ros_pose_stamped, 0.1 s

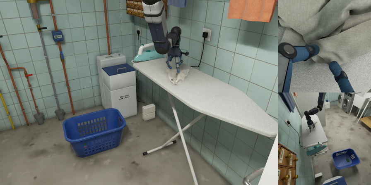R 397 198 924, 0 0 -100, -85 53 0, 29, tips 0 -23 146, 113 0 130, 0 22 146, -113 0 130. Base. Camera -662 -754 1466, 54 70 -47, 79 -62 -2
pose: {position: {x: 0.3972, y: 0.1982, z: 0.9236}, orientation: {x: 0.484, y: -0.875, z: 0.002, w: 0.001}}
gripper: {position: 0.0286}
thumb: {thumb_x: 0.0000, thumb_y: -0.0226, thumb_z: 0.1464}
index: {index_x: 0.1132, index_y: -0.0002, index_z: 0.1305}
middle: {middle_x: -0.0001, middle_y: 0.0220, middle_z: 0.1463}
ring: {ring_x: -0.1134, ring_y: 0.0000, ring_z: 0.1304}
base: {forward: 0.0000, left: 0.0000, turn_left: 0.000}

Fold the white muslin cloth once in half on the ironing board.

pose: {position: {x: 0.3958, y: 0.1981, z: 0.9136}, orientation: {x: 0.491, y: -0.871, z: 0.002, w: 0.000}}
gripper: {position: 0.0285}
thumb: {thumb_x: 0.0000, thumb_y: -0.0229, thumb_z: 0.1468}
index: {index_x: 0.1152, index_y: -0.0002, index_z: 0.1292}
middle: {middle_x: -0.0001, middle_y: 0.0224, middle_z: 0.1464}
ring: {ring_x: -0.1152, ring_y: 0.0000, ring_z: 0.1291}
base: {forward: 0.0000, left: 0.0002, turn_left: 0.000}
